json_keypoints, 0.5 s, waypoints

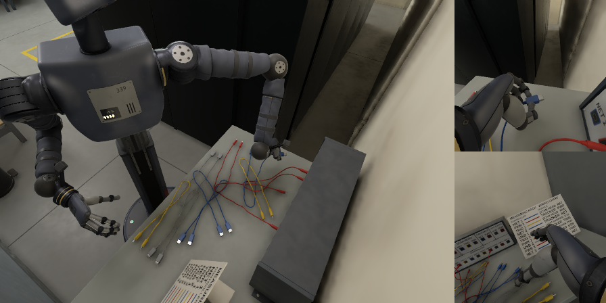R 315 -115 242, 22 86 -46, 97 -14 20, 96, tips 15 -12 123, 21 106 124, 4 106 125, -13 107 122, -28 104 102. L 251 588 88, 23 49 -84, 88 -47 -4, 4, tips 18 -33 107, 18 -60 109, 6 -45 63, -10 -43 56, -22 -42 51. Base. Camera 777 26 979, -56 30 -77, 44 90 3
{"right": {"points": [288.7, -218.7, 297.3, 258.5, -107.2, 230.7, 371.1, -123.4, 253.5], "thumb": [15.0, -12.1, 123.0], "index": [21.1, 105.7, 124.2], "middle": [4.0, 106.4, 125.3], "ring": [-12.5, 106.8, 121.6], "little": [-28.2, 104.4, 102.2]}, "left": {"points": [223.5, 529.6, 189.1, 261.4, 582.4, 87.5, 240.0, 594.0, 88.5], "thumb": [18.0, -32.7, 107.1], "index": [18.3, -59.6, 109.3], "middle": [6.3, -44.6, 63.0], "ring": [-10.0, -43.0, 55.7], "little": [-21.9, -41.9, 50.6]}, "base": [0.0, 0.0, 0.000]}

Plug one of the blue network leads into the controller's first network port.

{"right": {"points": [288.7, -218.5, 297.4, 258.5, -107.1, 230.7, 371.1, -123.3, 253.6], "thumb": [14.9, -12.0, 123.1], "index": [21.1, 105.6, 124.3], "middle": [3.9, 106.3, 125.3], "ring": [-12.6, 106.7, 121.6], "little": [-28.2, 104.3, 102.2]}, "left": {"points": [264.7, 594.9, 158.8, 320.4, 625.8, 56.6, 309.2, 642.4, 57.4], "thumb": [20.8, -57.6, 90.0], "index": [23.4, -35.5, 90.4], "middle": [6.3, -44.6, 62.9], "ring": [-10.2, -43.3, 55.6], "little": [-21.5, -41.9, 50.5]}}
